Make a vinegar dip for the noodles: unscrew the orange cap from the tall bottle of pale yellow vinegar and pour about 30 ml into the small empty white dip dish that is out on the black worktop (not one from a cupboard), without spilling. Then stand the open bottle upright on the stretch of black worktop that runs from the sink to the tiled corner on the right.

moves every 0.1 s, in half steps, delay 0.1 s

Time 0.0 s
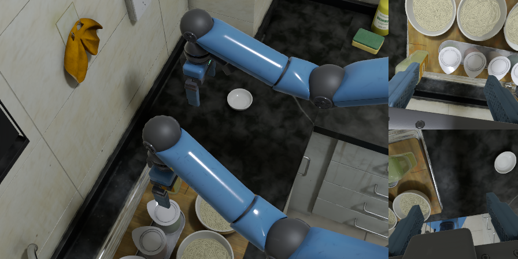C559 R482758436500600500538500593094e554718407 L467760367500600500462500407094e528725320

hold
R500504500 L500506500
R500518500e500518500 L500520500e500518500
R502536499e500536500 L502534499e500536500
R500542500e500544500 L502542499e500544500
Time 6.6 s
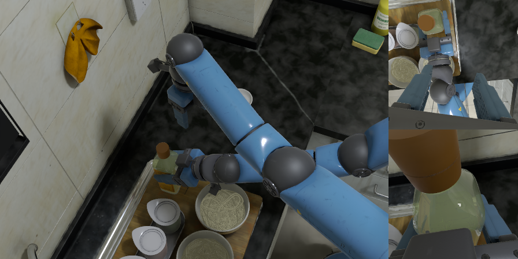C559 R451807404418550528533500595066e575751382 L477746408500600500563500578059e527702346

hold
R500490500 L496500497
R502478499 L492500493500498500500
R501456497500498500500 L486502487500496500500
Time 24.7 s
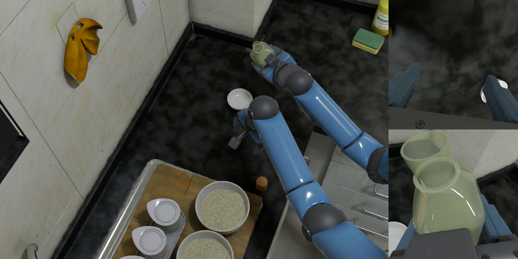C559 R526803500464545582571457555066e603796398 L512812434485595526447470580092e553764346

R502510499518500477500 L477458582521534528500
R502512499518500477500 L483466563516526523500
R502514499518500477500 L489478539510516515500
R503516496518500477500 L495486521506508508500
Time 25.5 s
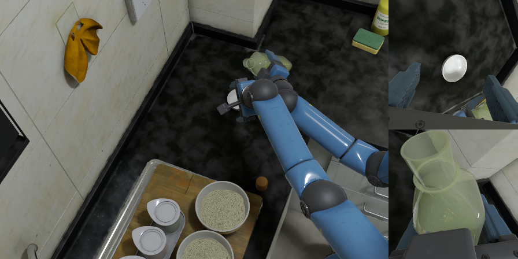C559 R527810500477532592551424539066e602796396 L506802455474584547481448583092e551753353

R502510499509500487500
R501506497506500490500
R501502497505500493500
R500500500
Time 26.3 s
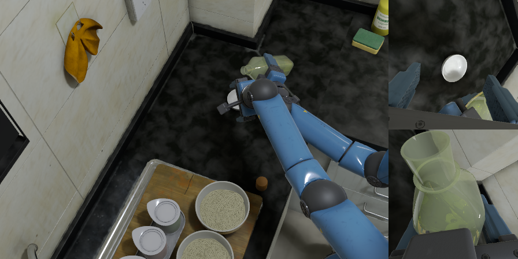C559 R527813501480527594542415533066e601796395 L506802455474584547481448583092e551752354

hold
hold
R501496497
hold
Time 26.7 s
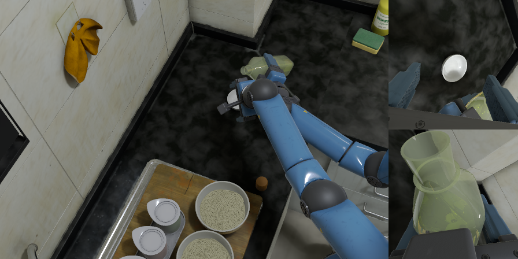C559 R527813500480527594542415533066e601796395 L506802455474584547481448583092e551752354

R501496497
hold
hold
R503502501505500493500
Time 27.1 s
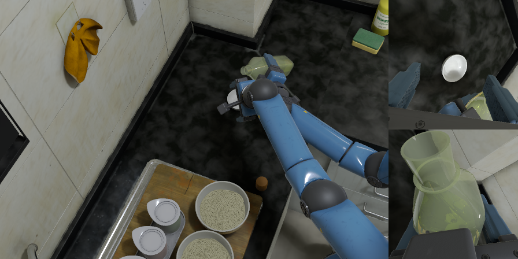C559 R527813500480527594542415533066e601796395 L506802455474584547481448583092e551752354

R505510504510500488500
R505514504512500485500
R505516504514500484500
R504516503516500483500
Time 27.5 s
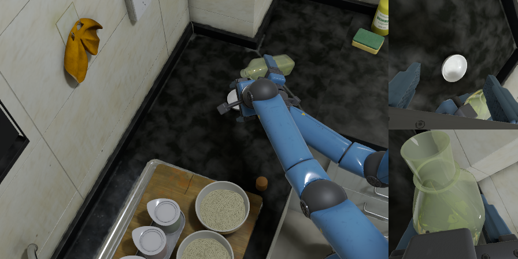C559 R527816501482523596536411528066e601796396 L506802455474584547481448583092e551752354

R504514500513500482500
R504512500512500485500
R504510500512500487500
R503508501510500488500
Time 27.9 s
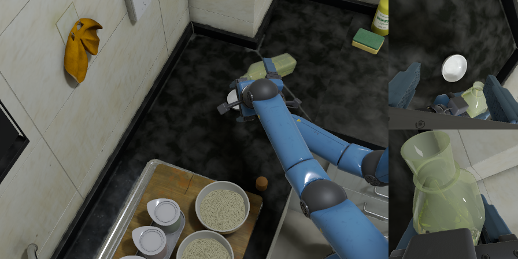C559 R528819502484515598524405519066e600796396 L506802455474584547481448583092e551752354

R503506501508500489500
R502502499506500490500
R502498499507500492500
R502494499507500492500
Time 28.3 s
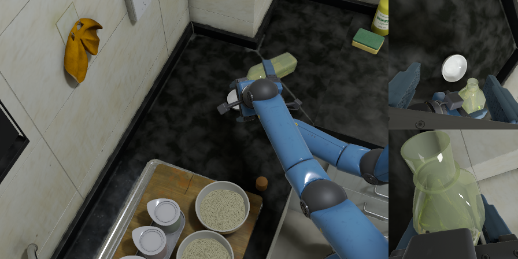C559 R529822502485511598517402513066e599795397 L506802455474584547481448583092e551752354

R502494499505500493500
R502494499504500495500
R502496499504500495500
hold
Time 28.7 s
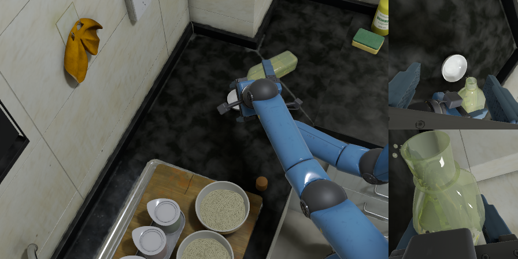C559 R529821502485508599512401510066e598795397 L506802455474584547481448583092e551752354

hold
hold
R501496497502500499500
hold
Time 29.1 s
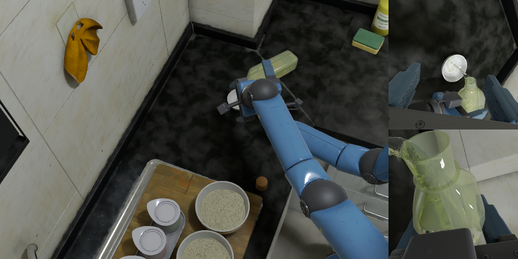C559 R529821502485507599511401509066e598795397 L506802455474584547481448583092e551752354

hold
R500496500
hold
hold
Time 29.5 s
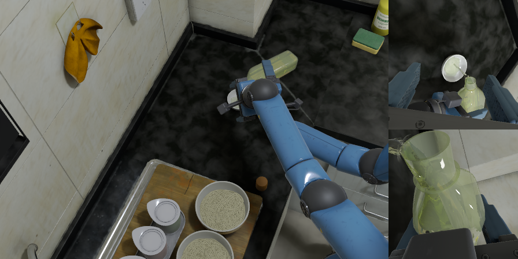C559 R529821502485507599511401508066e598795397 L506802455474584547481448583092e551752354

hold
hold
hold
hold
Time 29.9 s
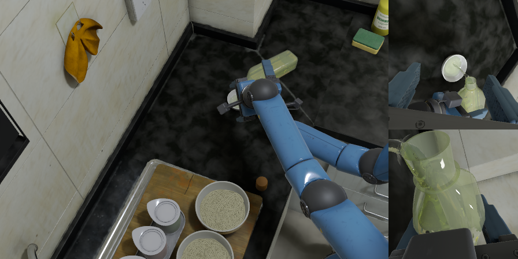C559 R529821502485507599511401508066e598795397 L506802455474584547481448583092e551752354

R501498497497500504500
R501498497494500510500
R499490498487500518500
R498480496482500523500
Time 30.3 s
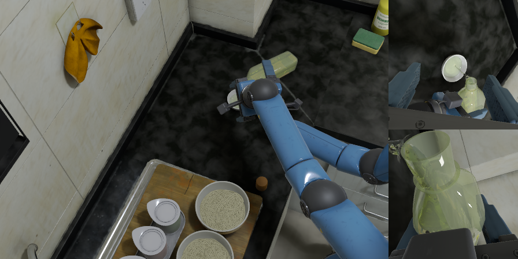C559 R529821502485509598515402511066e599795397 L506802455474584547481448583092e551752354

R496472493481500525500
R495468494481500525500
R495464496481500525500
R498464496480500526500 L499498498
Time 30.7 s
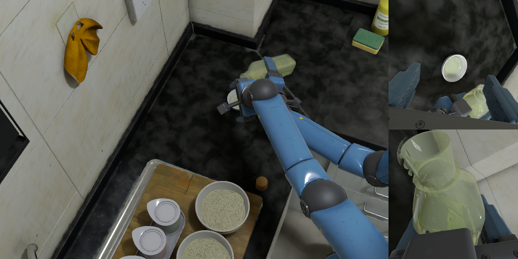C559 R528817501482521596533409526066e601796396 L506802455474584547481448583092e551752354

R498466496480500526500
R501468497481500525500
R504468498481500525500
R504470498481500525500
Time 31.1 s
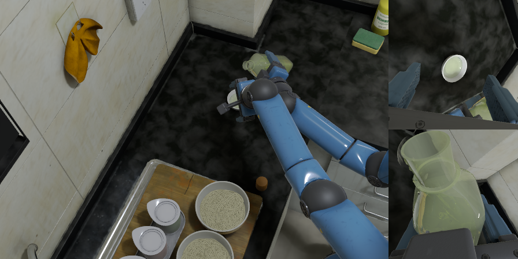C559 R527810501477532592551423540066e602796396 L506802455474584547481448583092e551752354

R504472498481500525500
R504476498480500526500
R504478498481500528500
R504480498481500525500
